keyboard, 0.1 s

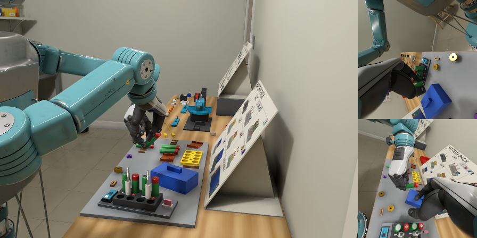R -84 276 761, -28 95 11, 68 11 72, 14, tips 15 26 124, 15 68 125, 6 42 72. L -84 320 851, 41 87 -26, 54 -1 84, 5, tips 15 -33 125, 15 -60 126, 6 -45 63. Camera 442, 1 28 96, 100 -2 0

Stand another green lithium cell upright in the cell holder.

R> d8 r3 w7 i1 e2 j3 L> x5 thumb 0 4 2 index -1 -3 1
